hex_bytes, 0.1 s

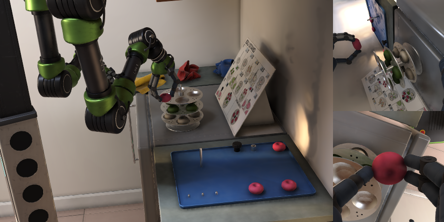R -48 667 1566, 1 100 0, -88 0 -47, 37, tips 0 -27 145, 12 27 147, -12 27 146. L -240 718 1757, 57 35 -74, 9 87 48, 126, tips 0 75 145, 12 -74 147, -12 -74 147. Base. Camera 1704, -3 42 91, 100 7 0

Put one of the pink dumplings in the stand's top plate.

7227B57EE7FD7F8773D25800800800800800800800800800800800800800800800000800800800800800800800800800800800800
